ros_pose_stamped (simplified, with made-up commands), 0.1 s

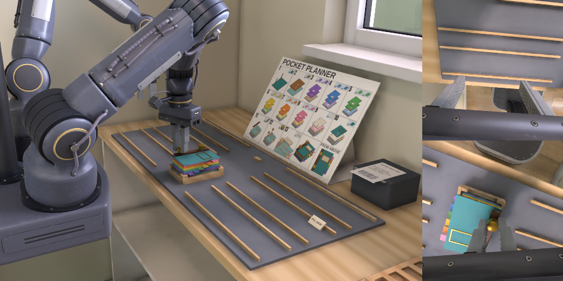R 411 29 87, 0 0 -100, -43 90 0, 17. L 414 280 160, -1 0 -100, 1 -100 0, 85. Base. Camera -88 -1059 552, 45 82 -35, 88 -48 1
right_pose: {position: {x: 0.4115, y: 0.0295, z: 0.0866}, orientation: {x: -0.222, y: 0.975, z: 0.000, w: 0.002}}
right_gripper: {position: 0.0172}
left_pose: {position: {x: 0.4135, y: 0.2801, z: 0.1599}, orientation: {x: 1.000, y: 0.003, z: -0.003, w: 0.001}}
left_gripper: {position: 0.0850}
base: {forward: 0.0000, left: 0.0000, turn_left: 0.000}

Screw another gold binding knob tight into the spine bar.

right_pose: {position: {x: 0.4119, y: 0.0291, z: 0.0860}, orientation: {x: -0.123, y: 0.992, z: 0.000, w: 0.001}}
right_gripper: {position: 0.0002}
left_pose: {position: {x: 0.4136, y: 0.2801, z: 0.1599}, orientation: {x: 1.000, y: 0.003, z: -0.003, w: 0.001}}
base: {forward: 0.0000, left: -0.0001, turn_left: 0.000}
